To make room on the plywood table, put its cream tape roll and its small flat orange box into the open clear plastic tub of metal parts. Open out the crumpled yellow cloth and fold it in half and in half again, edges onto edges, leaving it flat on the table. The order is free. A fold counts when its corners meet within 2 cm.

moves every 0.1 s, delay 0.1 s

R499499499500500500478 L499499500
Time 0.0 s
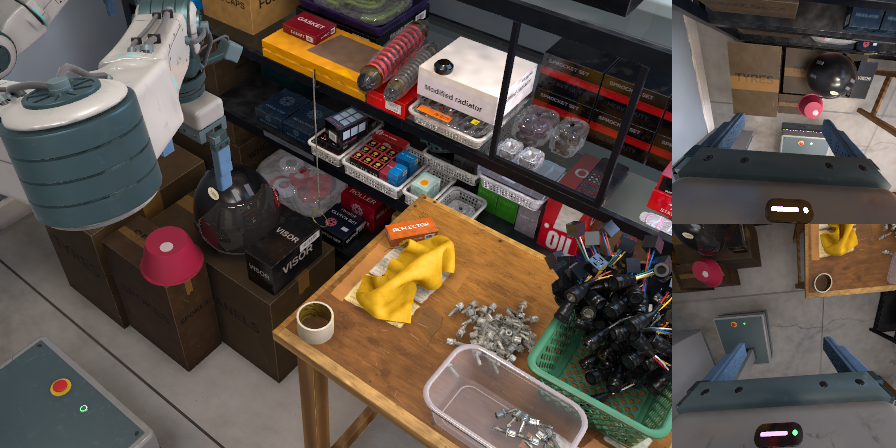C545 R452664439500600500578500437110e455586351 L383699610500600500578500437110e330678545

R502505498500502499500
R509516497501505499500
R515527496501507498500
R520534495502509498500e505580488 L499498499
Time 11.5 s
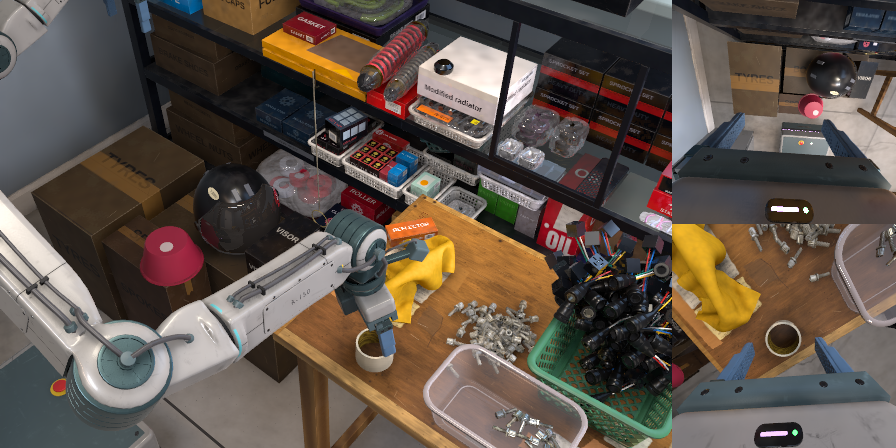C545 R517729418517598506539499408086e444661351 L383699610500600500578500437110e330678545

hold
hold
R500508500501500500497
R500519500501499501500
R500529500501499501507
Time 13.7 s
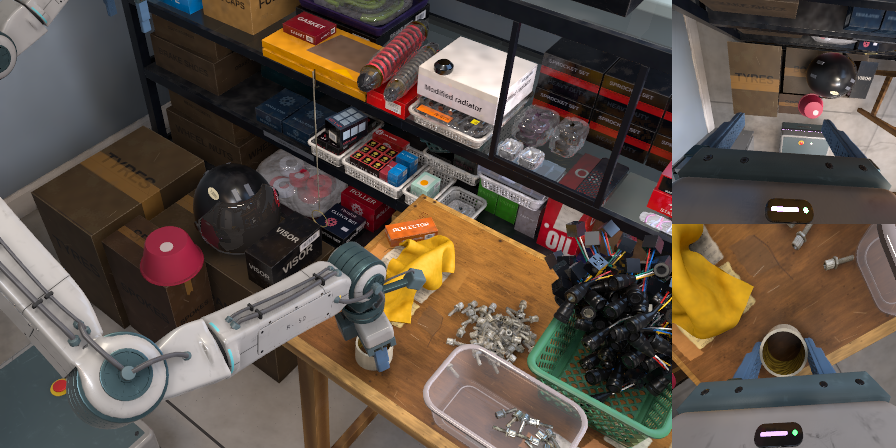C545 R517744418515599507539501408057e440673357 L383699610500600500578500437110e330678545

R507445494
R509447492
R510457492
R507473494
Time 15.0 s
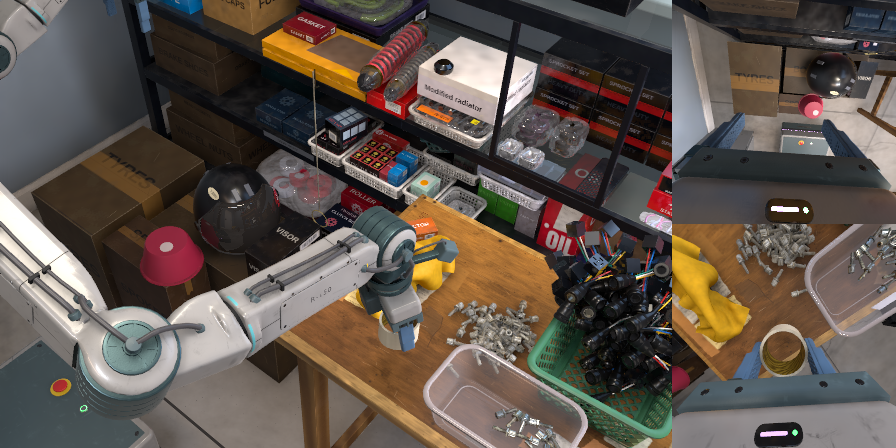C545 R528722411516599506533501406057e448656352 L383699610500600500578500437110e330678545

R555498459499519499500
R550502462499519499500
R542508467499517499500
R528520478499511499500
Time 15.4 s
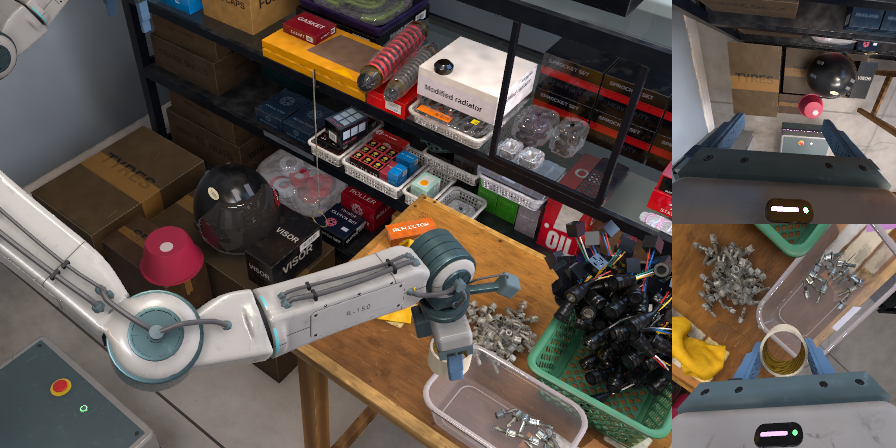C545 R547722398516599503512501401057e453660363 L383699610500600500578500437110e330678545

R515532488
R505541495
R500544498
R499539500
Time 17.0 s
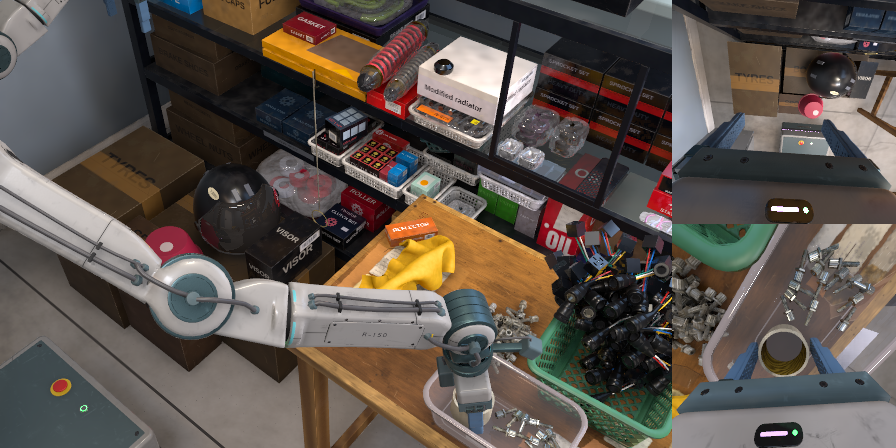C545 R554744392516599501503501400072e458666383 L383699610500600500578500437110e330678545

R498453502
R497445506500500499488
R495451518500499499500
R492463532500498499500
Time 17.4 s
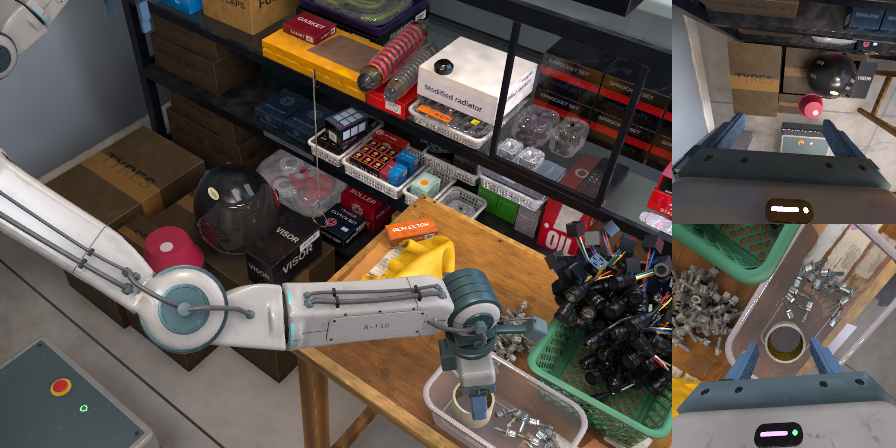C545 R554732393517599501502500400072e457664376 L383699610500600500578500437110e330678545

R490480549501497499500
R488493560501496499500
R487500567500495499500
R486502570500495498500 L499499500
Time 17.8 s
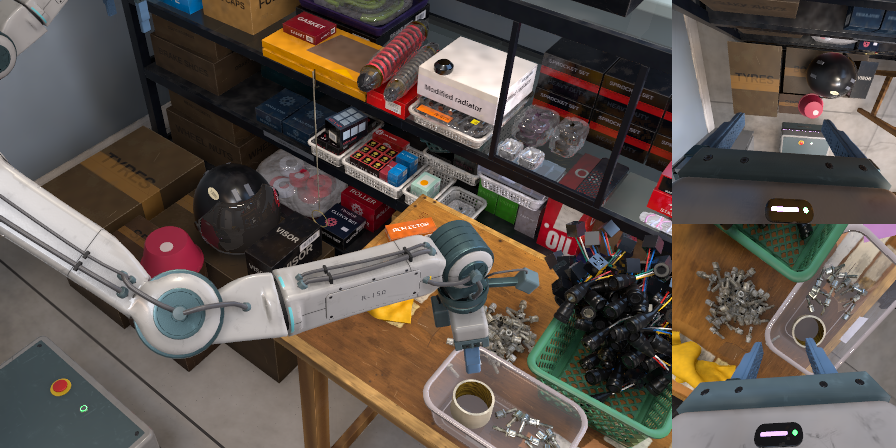C545 R552723406518598502505501400060e456665376 L383699610500600500578500437110e330678545

R485502570500495498500
R486503570501495498500
R486503569501495498500
R486503570501495498500
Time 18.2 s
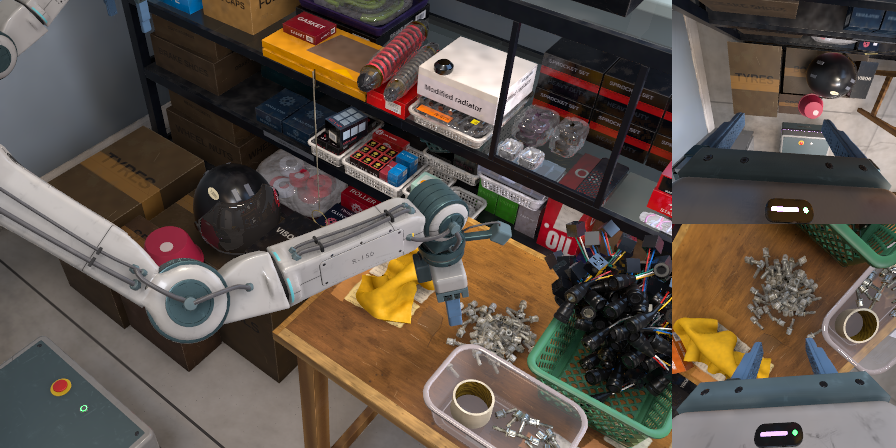C545 R547725430520598503511500401060e455673388 L383699610500600500578500437110e330678545

R486503569500496498500
R485503569500496498500
R486503569500495498500
R486502570501495498500
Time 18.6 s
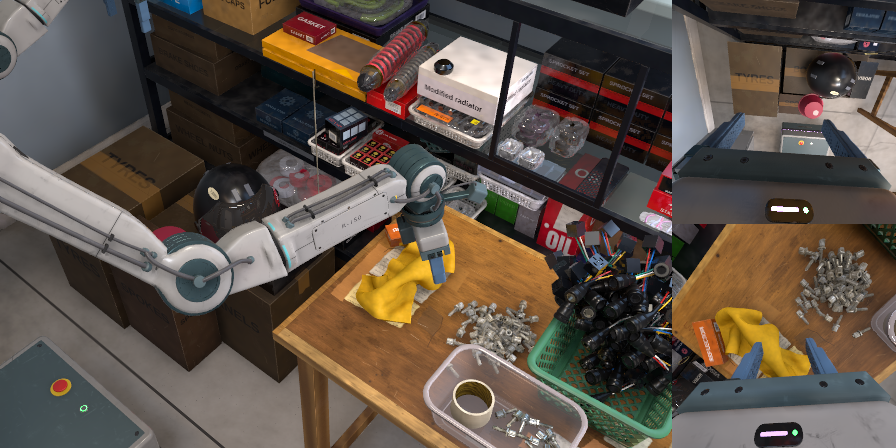C545 R543727453522598504516501401060e453678405 L383699610500600500578500437110e330678545

R486502570501495498500
R486502567500496498500
R487502558500496498500
R490501546500497498500
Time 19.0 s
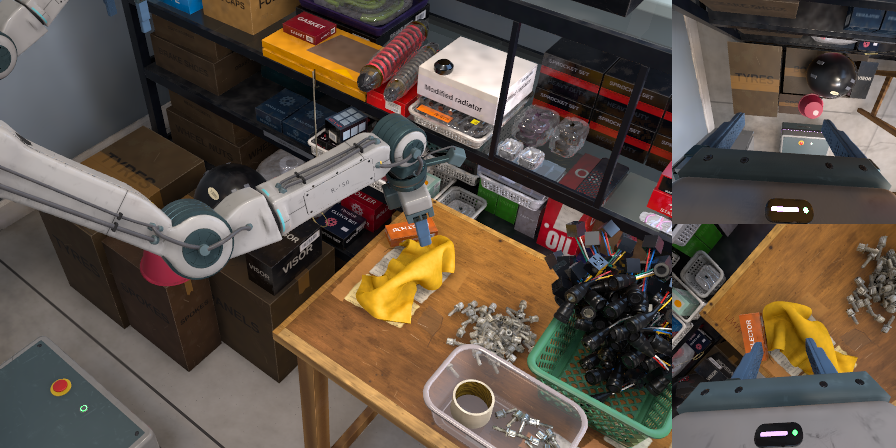C545 R539728476523597506522501402060e450680423 L383699610500600500578500437110e330678545

R493499528
R496498514
hold
R499498500
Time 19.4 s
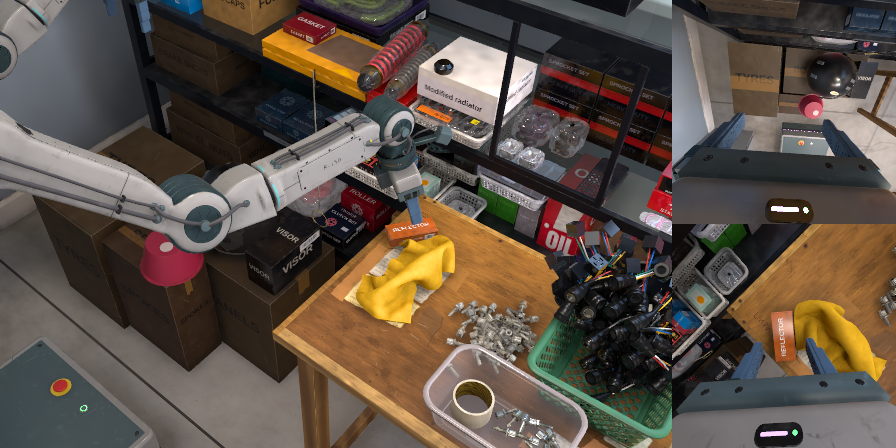C545 R536729488525597506524500403060e448679432 L383699610500600500578500437110e330678545

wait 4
R499498499
hold
hold
R503508500499499504492
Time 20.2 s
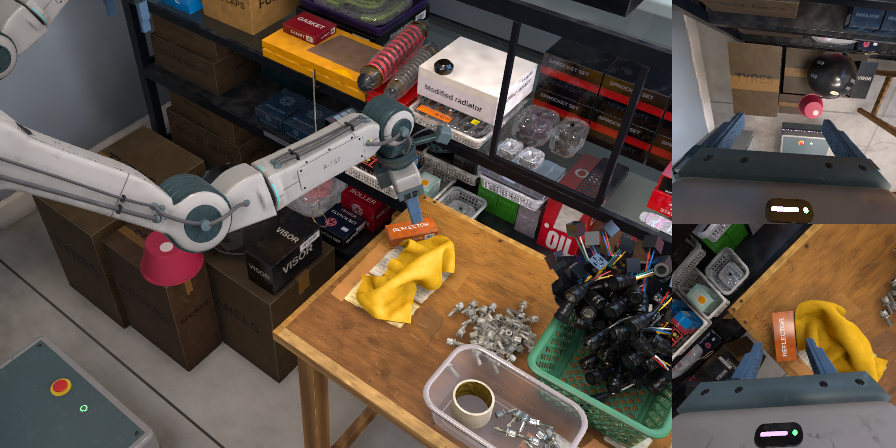C545 R536729488525597507524500403060e448679432 L383699610500600500578500437110e330678545

R505518500498499508500
R505528501498499508500
R502532500498500505500
R500531500
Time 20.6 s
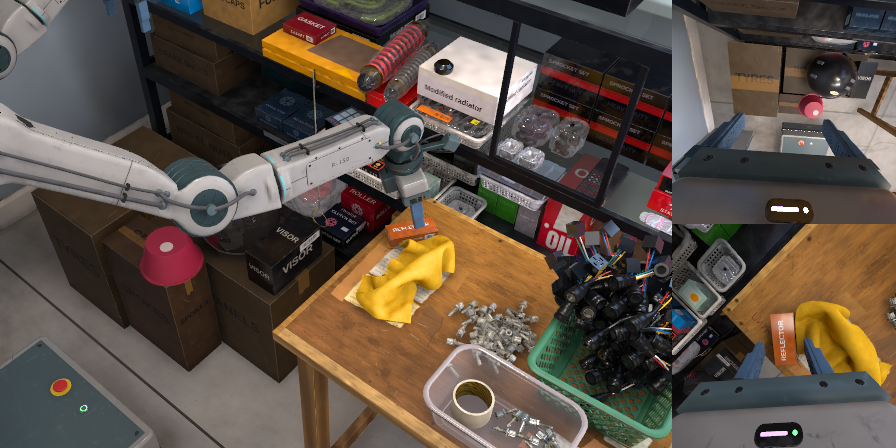C545 R538734488518598505525501403052e451673437 L383699610500600500578500437110e330678545

R498526499
R497517499
hold
hold
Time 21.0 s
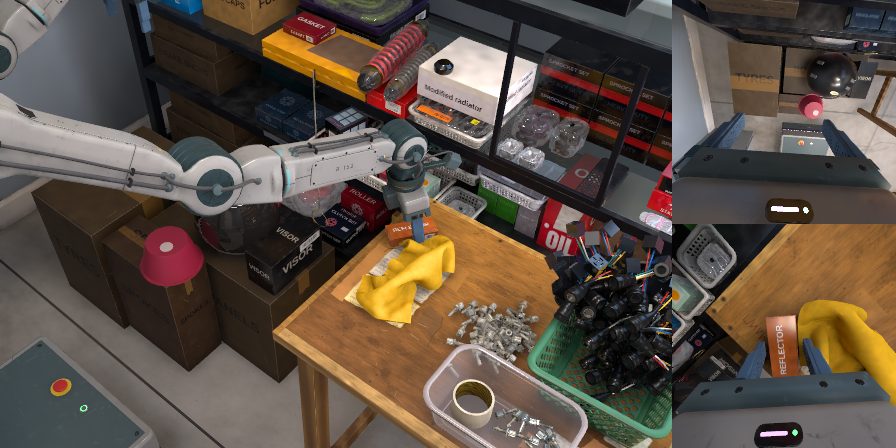C545 R538744488517599504525500403052e452669442 L383699610500600500578500437110e330678545

R498498500500500500477
hold
hold
hold
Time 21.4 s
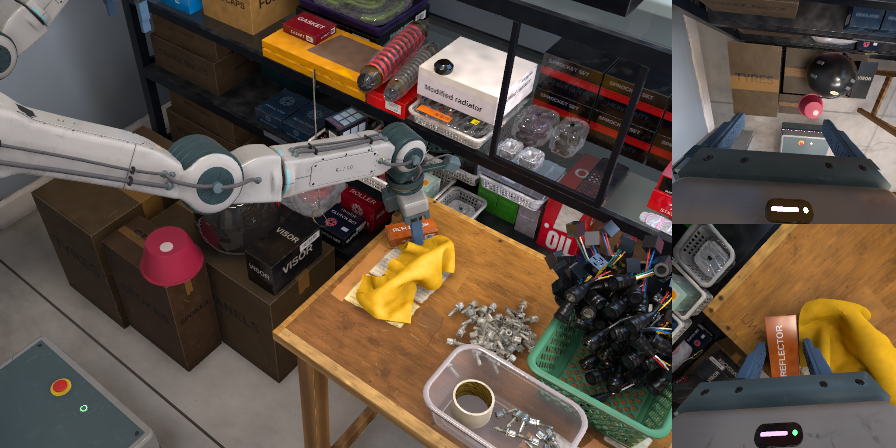C545 R538745488517599504525500403052e452668442 L383699610500600500578500437110e330678545

hold
hold
hold
hold
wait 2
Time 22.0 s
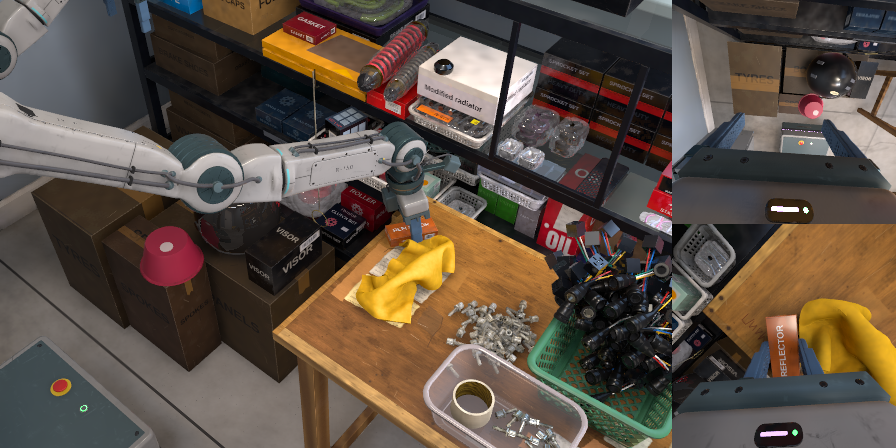C545 R538745489517599504525500403038e452668442 L383699610500600500578500437110e330678545

R498497499
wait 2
R498484499
R498470498
R499453494
R499445489
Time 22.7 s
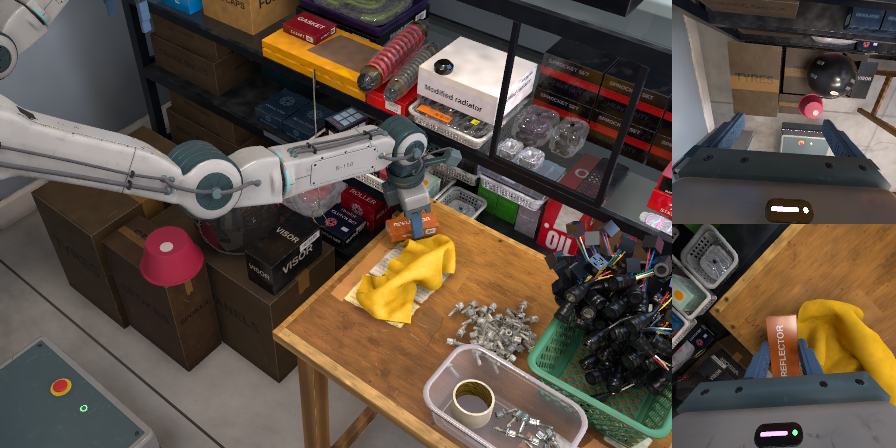C545 R538740488517599504525500403038e452670441 L383699610500600500578500437110e330678545

R500447486
R501457486
R500474490
hold
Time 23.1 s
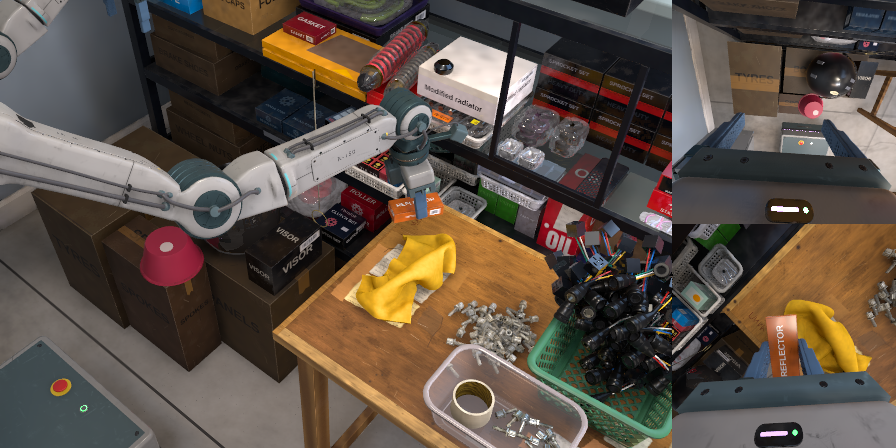C545 R539724484517598504525500403038e452673434 L383699610500600500578500437110e330678545

hold
hold
hold
R501497487500502500500
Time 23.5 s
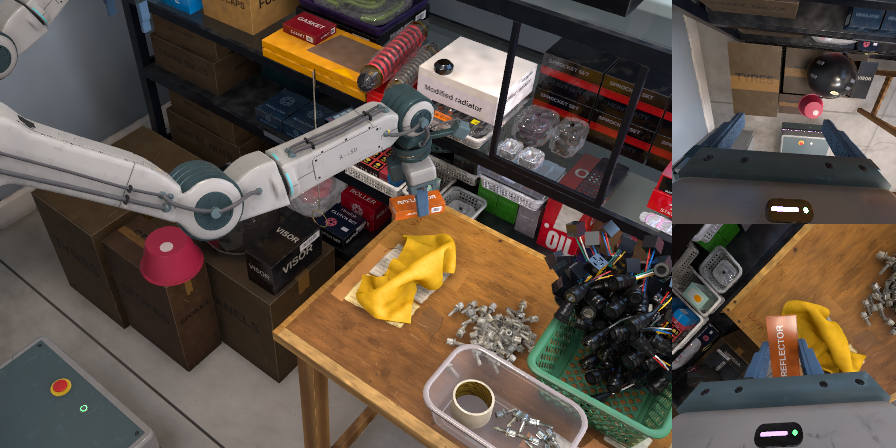C545 R539722484516599504525500403038e453673433 L383699610500600500578500437110e330678545

R503497473500505500500
R507497454500508500500
R509498443501510500500
R511498436500511500500
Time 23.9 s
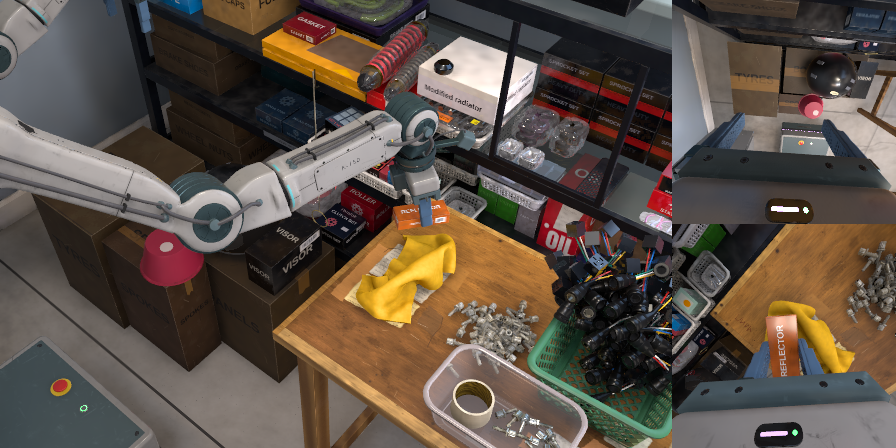C545 R541722474517599503519500402038e454674427 L383699610500600500578500437110e330678545

R511497434500512500500
R511497434500512500500
R510497434500512500500
R510497434500511500500
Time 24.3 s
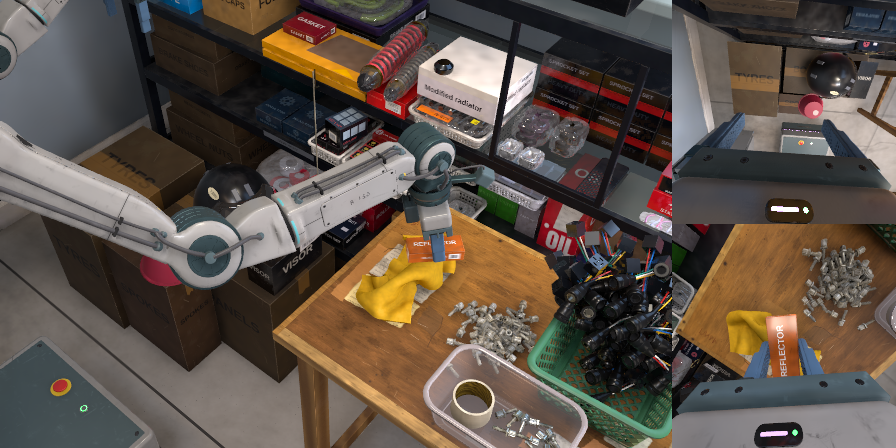C545 R545722453517599501506500400038e456674411 L383699610500600500578500437110e330678545

R511497433500512499500
R511497433500512499500
R511498433500512500500
R510497434500512500500
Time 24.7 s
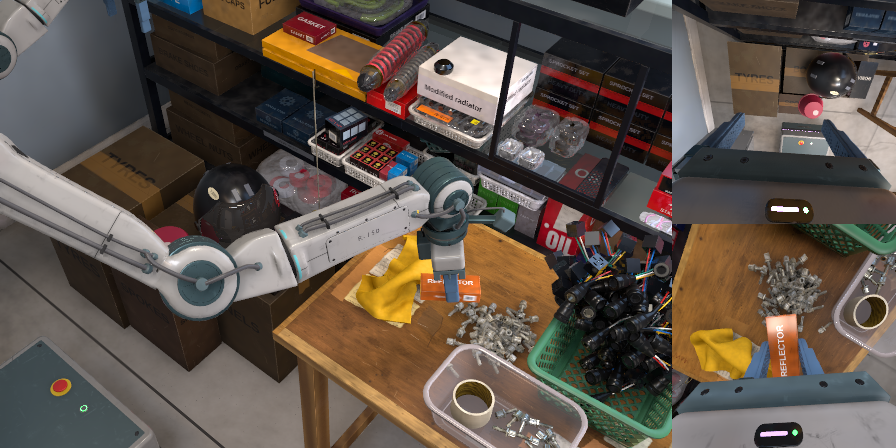C545 R549722431517598499492500400038e457671395 L383699610500600500578500437110e330678545

R510497434500511500500
R510497433499512500500
R511497434499511500500
R510500439499511500500
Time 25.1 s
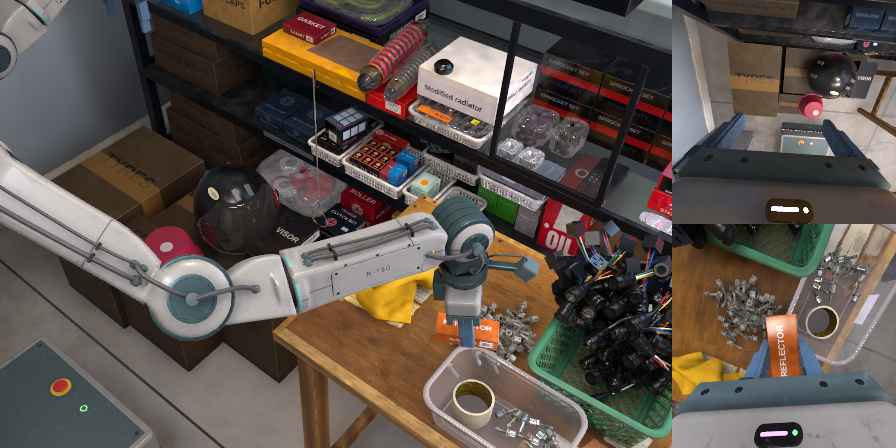C545 R553722408517599496479500402038e458666383 L383699610500600500578500437110e330678545

R508505446500510499500
R505517463500507499500
R502527479
R500530492
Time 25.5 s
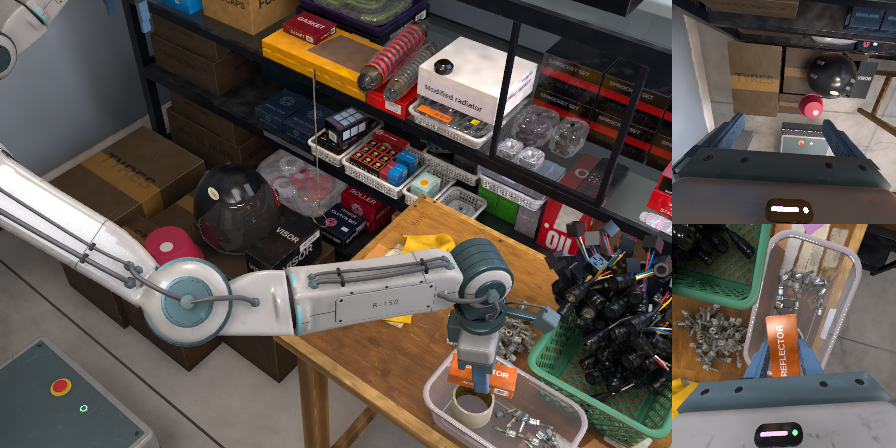C545 R557725392516599495469500405038e459661377 L383699610500600500578500437110e330678545

R498526498
R498516500
hold
hold
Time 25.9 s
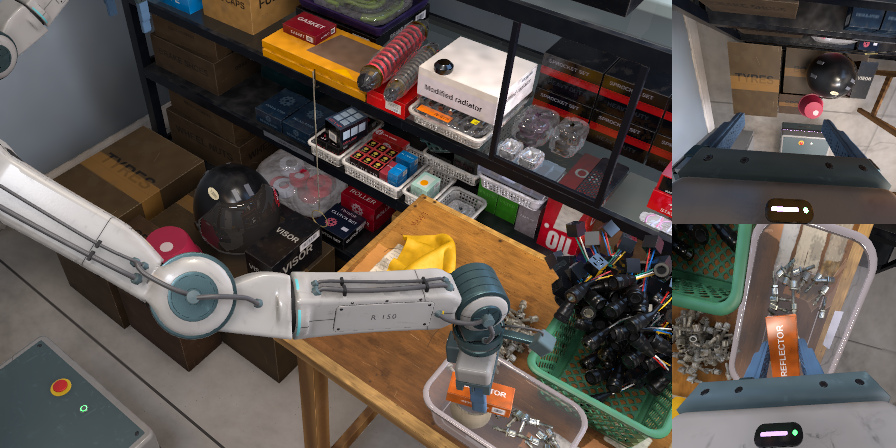C545 R557734391517598495468500405038e459663381 L383699610500600500578500437110e330678545

hold
R498498500
hold
hold
hold
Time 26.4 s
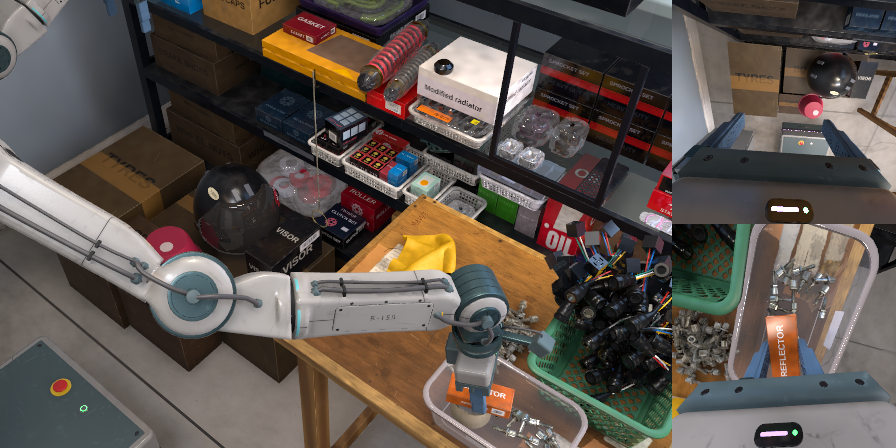C545 R557734391517598494468500405038e459664382 L383699610500600500578500437110e330678545

R498498500
hold
hold
R499498500500500500518
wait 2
R498497500
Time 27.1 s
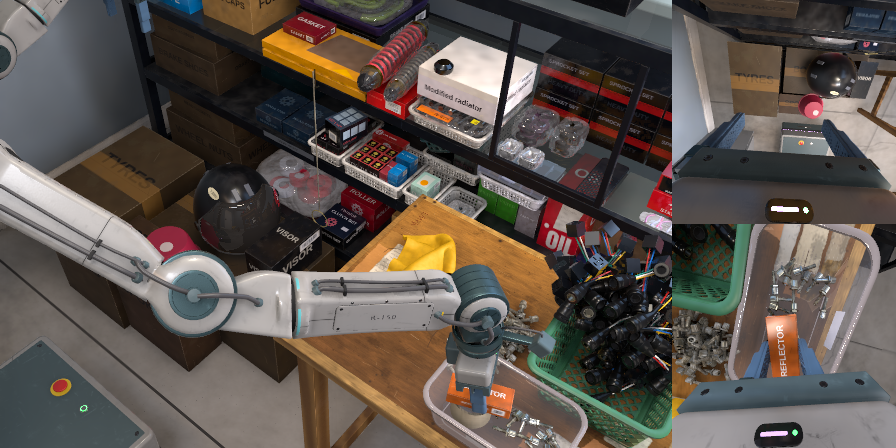C545 R557735391516598494468500405038e459663382 L383699610500600500578500437110e330678545

hold
hold
R498491500
R498480500
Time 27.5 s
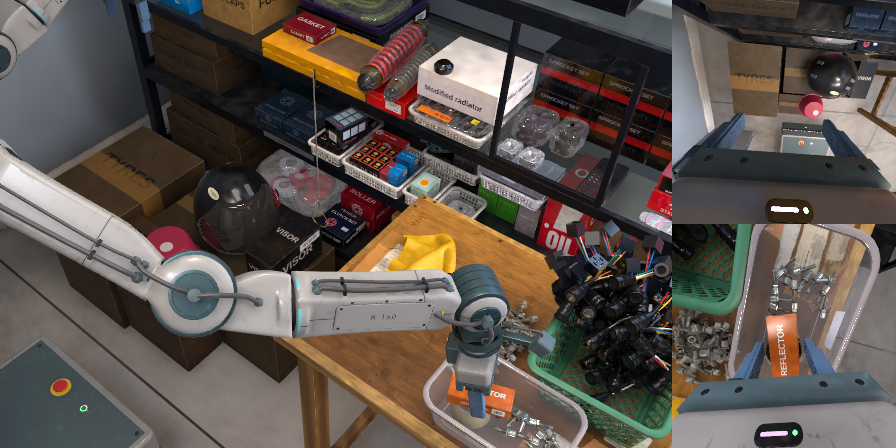C545 R557734391516598494468500405056e459663382 L383699610500600500578500437110e330678545

R495469503500501500480
R489464510501502501500
R480469521501504502500
R469481533502507503500
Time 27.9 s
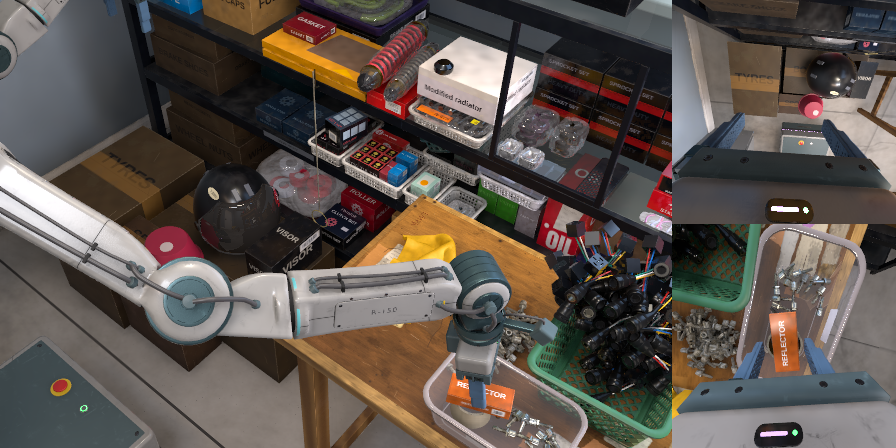C545 R556727392516599494467500405056e458662377 L383699610500600500578500437110e330678545

R462492543502509504500
R457499548503510505500
R456501549503510505500
R455501549503510505500
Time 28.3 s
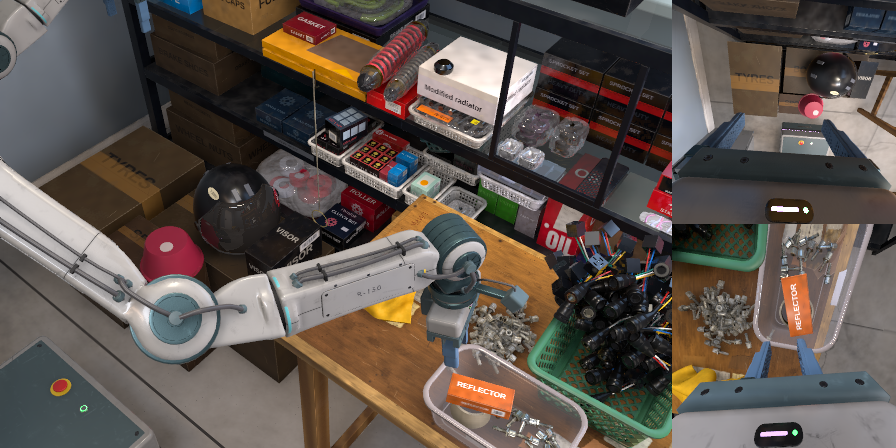C545 R545723404512599495459500409036e455665372 L383699610500600500578500437110e330678545

R455501550503511505500
R456502550503511505500
R456502550503511505500
R457502550503510505500
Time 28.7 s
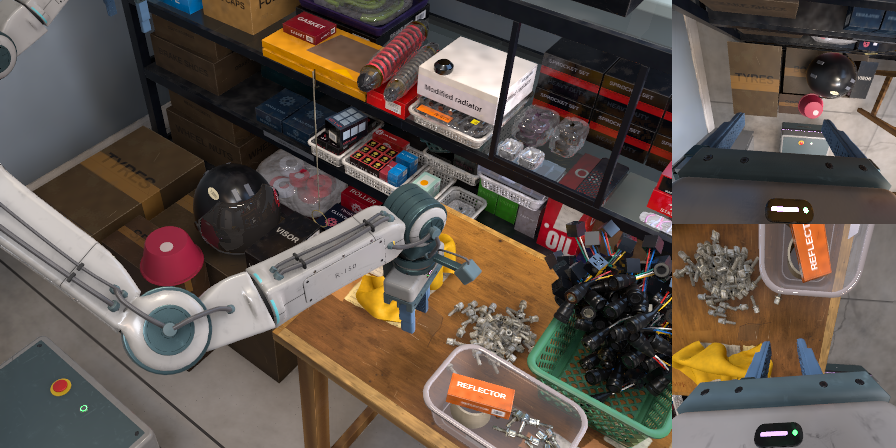C545 R531723421506600497449501414036e451671373 L383699610500600500578500437110e330678545

R460501545503509504500
R467500537502507504500
R477499525502505503500
R487499514501503502500
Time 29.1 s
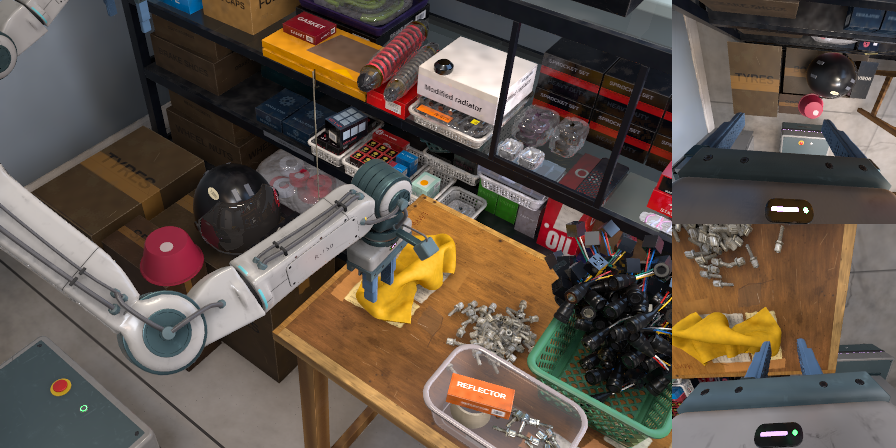C545 R518724436501600499440500420036e447678378 L383699610500600500578500437110e330678545

R494498505
hold
hold
hold
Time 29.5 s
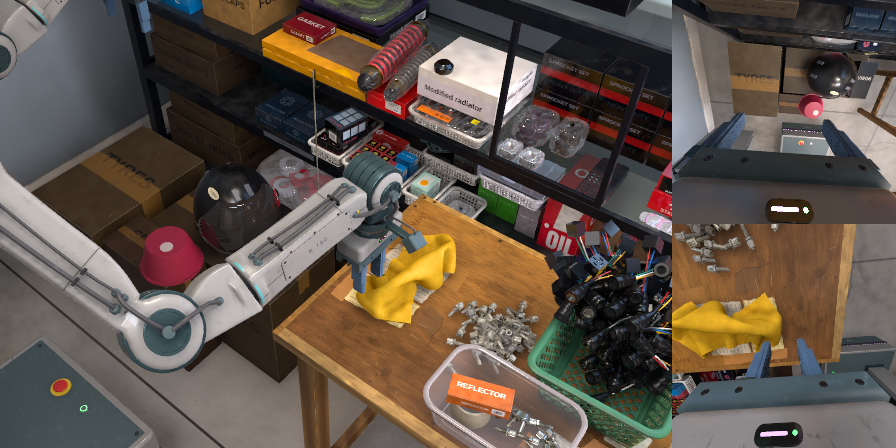C545 R515725439500600500438500422036e447679380 L383699610500600500578500437110e330678545

R499509503500502499494
R500521506500504499500
R500534508500505500500
R501538508500506500504
R501537507
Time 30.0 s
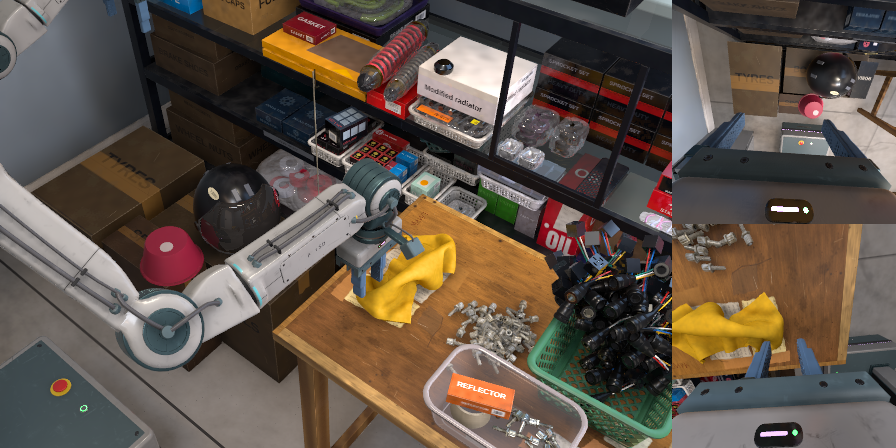C545 R515730441500600500435500424036e445682383 L383699610500600500578500437110e330678545

R500532505
R499527502
R498523500500500499490
R498516500
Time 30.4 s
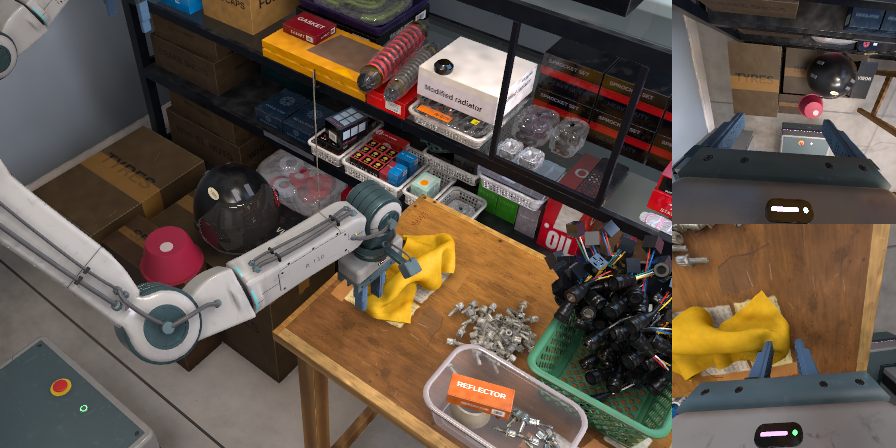C545 R516742443500600500432500427030e443686389 L383699610500600500578500437110e330678545

R498508500500500499480
hold
R499502499500500500470
R499502499
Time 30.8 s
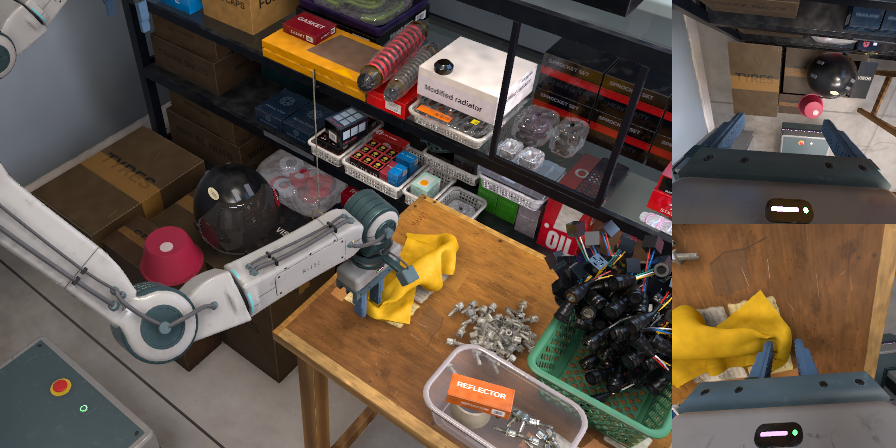C545 R515746443501600500432501426020e442687389 L382699610500600500578500437110e330678545

hold
R498502499
hold
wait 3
R495489494
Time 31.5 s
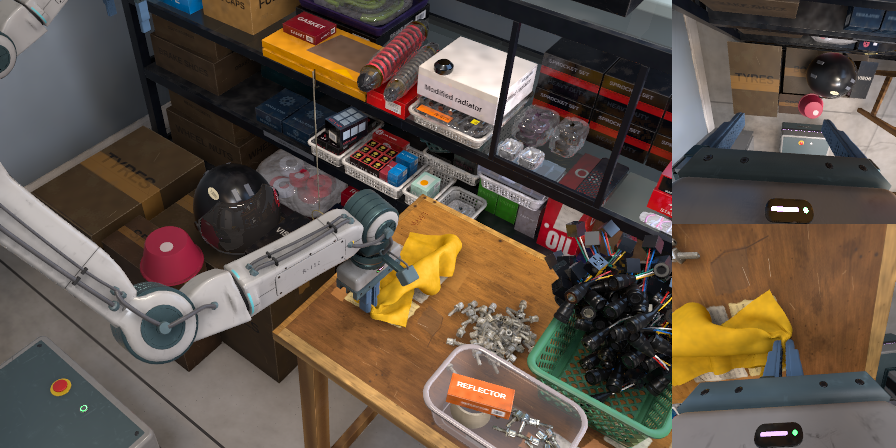C545 R515746443501600501432501426005e442688389 L382699610500600500578500437110e330678545

R492474489500499501500
R489457484500497500500
R487445482500496500500
R486439481500496500500
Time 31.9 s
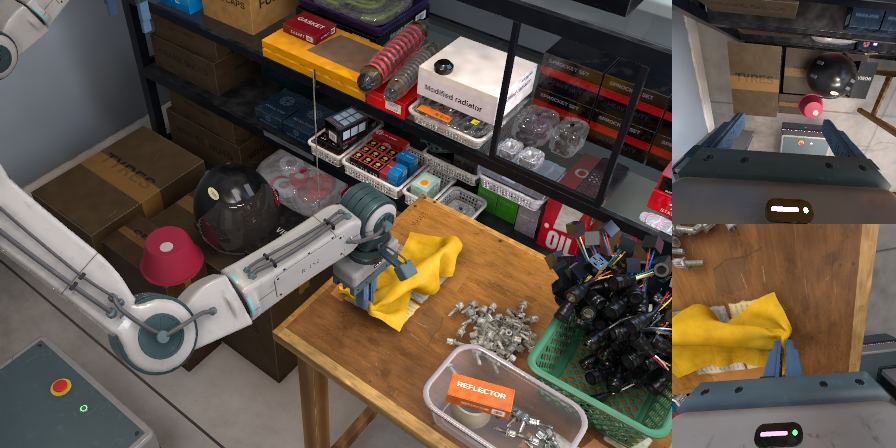C545 R513738440501600501433501425005e442685383 L383699610500600500578500437110e330678545

R486438481500496501500
R487439482
R488439483500497501500
R489440485
